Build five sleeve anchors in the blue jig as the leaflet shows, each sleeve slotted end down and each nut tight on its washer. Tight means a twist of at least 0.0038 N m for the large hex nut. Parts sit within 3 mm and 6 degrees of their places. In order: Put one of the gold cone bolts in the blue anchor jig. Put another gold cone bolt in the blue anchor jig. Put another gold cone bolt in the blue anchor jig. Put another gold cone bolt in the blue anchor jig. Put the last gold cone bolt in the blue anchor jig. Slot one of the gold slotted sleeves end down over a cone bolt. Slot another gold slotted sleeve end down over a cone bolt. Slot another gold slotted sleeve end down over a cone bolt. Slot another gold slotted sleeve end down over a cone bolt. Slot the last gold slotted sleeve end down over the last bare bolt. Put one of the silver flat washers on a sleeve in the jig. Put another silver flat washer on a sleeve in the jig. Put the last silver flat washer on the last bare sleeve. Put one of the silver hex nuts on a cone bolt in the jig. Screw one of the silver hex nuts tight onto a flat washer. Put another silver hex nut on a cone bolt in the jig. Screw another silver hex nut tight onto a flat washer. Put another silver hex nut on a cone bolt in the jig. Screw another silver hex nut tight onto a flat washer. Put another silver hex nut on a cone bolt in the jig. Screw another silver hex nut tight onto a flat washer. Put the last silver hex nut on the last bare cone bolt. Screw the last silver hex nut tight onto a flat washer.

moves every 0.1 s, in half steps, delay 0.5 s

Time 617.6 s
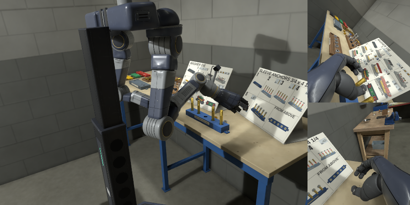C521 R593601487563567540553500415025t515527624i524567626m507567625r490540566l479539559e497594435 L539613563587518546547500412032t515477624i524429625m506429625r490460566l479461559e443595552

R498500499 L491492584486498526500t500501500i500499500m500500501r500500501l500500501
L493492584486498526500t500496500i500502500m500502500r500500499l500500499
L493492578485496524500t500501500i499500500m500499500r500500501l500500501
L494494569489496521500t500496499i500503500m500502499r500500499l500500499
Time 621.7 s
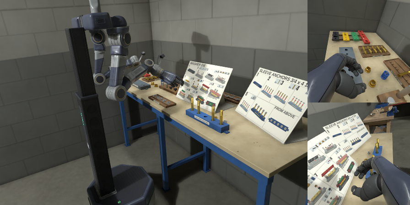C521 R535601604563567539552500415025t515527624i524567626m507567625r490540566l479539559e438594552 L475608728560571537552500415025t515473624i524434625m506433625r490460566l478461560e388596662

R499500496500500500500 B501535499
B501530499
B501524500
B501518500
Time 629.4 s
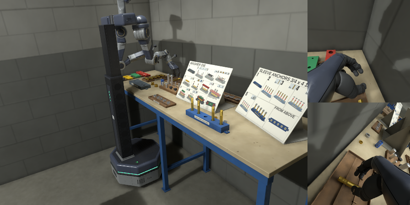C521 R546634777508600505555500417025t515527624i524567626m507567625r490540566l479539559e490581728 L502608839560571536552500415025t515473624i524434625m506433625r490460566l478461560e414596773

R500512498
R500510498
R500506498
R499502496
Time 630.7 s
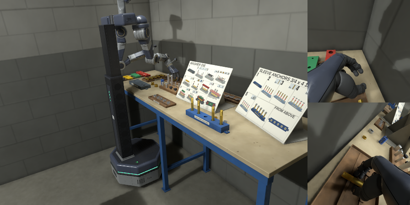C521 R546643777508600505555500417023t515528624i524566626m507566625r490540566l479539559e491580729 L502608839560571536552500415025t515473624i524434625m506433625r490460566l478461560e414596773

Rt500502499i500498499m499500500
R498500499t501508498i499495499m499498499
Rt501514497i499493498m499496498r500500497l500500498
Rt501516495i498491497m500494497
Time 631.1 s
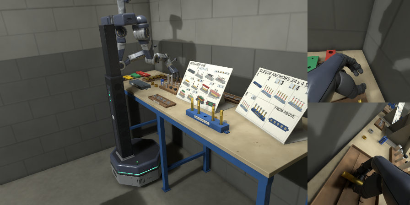C521 R546643777508600505555500417013t515531625i524558626m507559625r490540566l479539559e491580729 L502608839560571536552500415025t515473624i524434625m506433625r490460566l478461560e414596773

Rr500500497l501500497
Ri498491497m500493497r500500497
R500498498t502514496r500500497l501501498
R500496498r500500497l500500498
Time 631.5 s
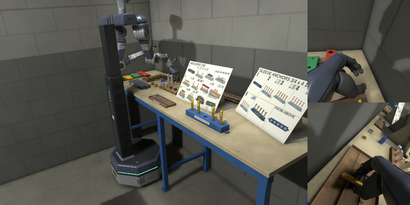C521 R546643777508600505555500417011t515531624i524557626m506558625r490540566l479539559e491580729 L502608839560571536552500415025t515473624i524434625m506433625r490460566l478461560e414596773

R500492498
R500490498t502515496r500500497l500500498
R500486498
R497482497
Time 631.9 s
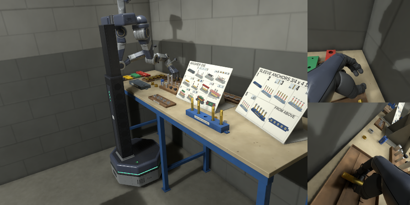C521 R546643777508600505555500417009t515533624i523557626m506557625r490540562l479539556e491580729 L502608839560571536552500415025t515473624i524434625m506433625r490460566l478461560e414596773

R497476497r499501499l500501498
R499470496502500500500
R503464493503502497500
R503462487504502493500r500501499l500501499
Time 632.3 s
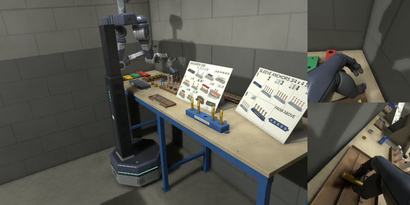C521 R546642777508600505555500417009t515532624i523556626m506557625r491540559l479539554e490580728 L502608839560571536552500415025t515473624i524434625m506433625r490460566l478461560e414596773

R505460476507504486500
R506456466512506481500
R508456457513506476500r500502499l500501500
R512458448513506476500
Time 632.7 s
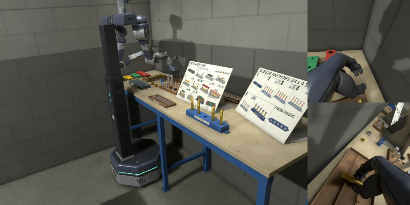C521 R546638777508599506555500417009t515533624i523556626m506557625r490541557l479540552e490581728 L502608839560571536552500415025t515473624i524434625m506433625r490460566l478461560e414596773

R519464440513504476500
R523470431511504479500
R525476424510504481500
R526478420508504484500
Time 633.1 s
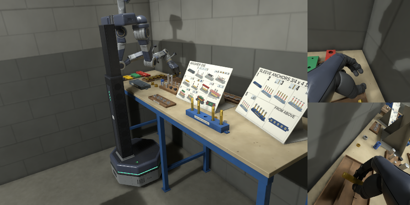C521 R548629773518598511553500415009t515533624i523556626m506557625r490541556l478541551e487586721 L502608839560571536552500415025t515473624i524434625m506433625r490460566l478461560e414596773

R528478417509504486500
R529480415509504486500
R529480415508504484500
R528480417508504484500
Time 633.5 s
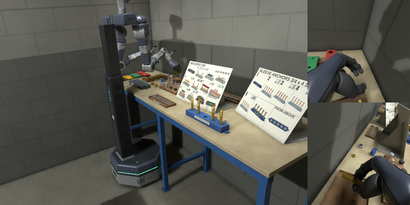C521 R553620758537591520549499413009t515533624i523556626m506557625r490543556l478542551e482594704 L502608839560571536552500415025t515473624i524434625m506433625r490460566l478461560e414596773

R528480417508506484500
R528480417508504484500
R527482422507504486500
R523484431507504488500
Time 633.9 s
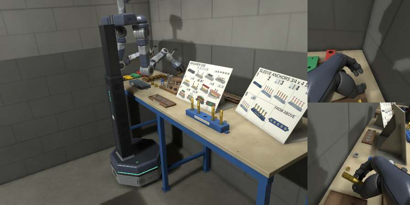C521 R560615740548584525547500412009t515533624i523556626m506557625r490543556l478542551e477597689 L502608839560571536552500415025t515473624i524434625m506433625r490460566l478461560e414596773

R518486446506502490500
R510488465504502493500
R504492481
hold
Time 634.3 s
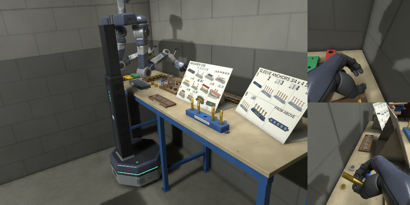C521 R566611724557577529545500411009t515533624i523556626m506557625r490543556l478542551e473597680 L502608839560571537552500415025t515473624i524434625m506433625r490460566l478461560e414596773

R500498498500500498500
hold
hold
B500504500
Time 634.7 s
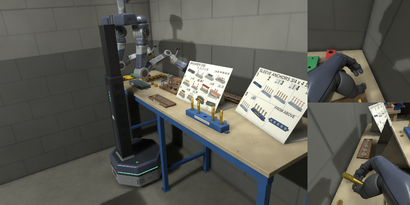C521 R571609712563571531543501410009t514533624i523556626m506557625r490543556l478542551e469596673 L502608839560571537552500415025t515473624i524434625m506433625r490460566l478461560e414596773

B500514500
B501529501
B501542501
B501550501
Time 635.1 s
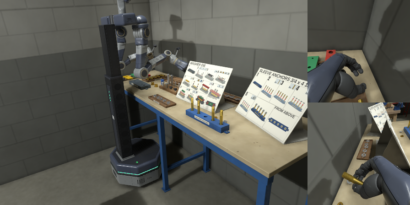C521 R571608711564571531543501410009t514533624i523556626m506557625r490543556l478542551e468596673 L502608839560571537552500415025t515473624i524434625m506433625r490460566l478461560e414596773

B501552501
B501550501
B500542500
B500530500
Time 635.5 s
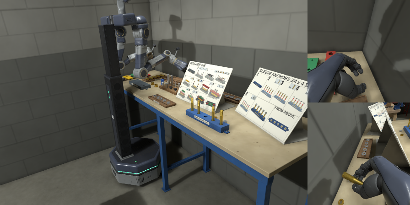C521 R569609715564571531543502410009t514533624i523556626m506557625r490543556l478542551e466596679 L500607843560571537552501415025t515473624i524434625m506433625r490460566l478461560e411596779

B500515500
hold
hold
hold
